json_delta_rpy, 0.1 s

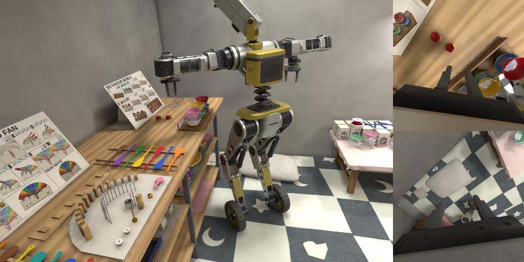R 316 -552 67, 0 0 -100, -89 -46 0, 68. L 264 420 166, 0 0 -100, -15 -99 0, 32. Base. Camera -1074 786 552, 85 -32 -43, -39 -92 -9

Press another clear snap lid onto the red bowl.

{"base": {"forward": -3.3, "left": -0.2, "turn_left": 2.6}}
